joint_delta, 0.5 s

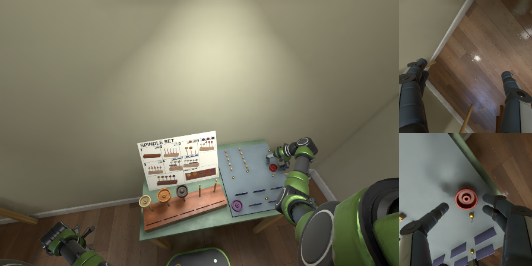R joints 43 28 60 40 -93 83, 524 -539 866, 0 0 -100, -58 -81 0, 60, tips 0 -39 146, 12 38 146, -12 38 147. L joints 54 3 75 -6 -92 -14, 322 557 741, 30 29 -91, -71 -57 -42, 126, tips 0 75 145, 12 -74 147, -12 -74 147. Torso joints 713. Base. Head -9 49. Camera 111 -12 1716, 65 -10 -75, -15 -99 0

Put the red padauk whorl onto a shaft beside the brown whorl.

R499508456499528478501t500500500 B500500500
